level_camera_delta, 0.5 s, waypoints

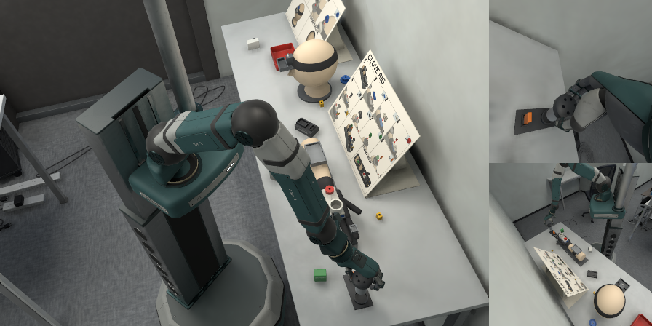R 160 1263 579, 0 100 0, 88 0 -48, 48, tips 15 15 124, 24 78 126, 6 78 125. Base. Camera 1383, -10 78 62, 99 13 0

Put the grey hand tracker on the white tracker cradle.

R468415668499465501485t502527495i499485498m500487497 B500500500
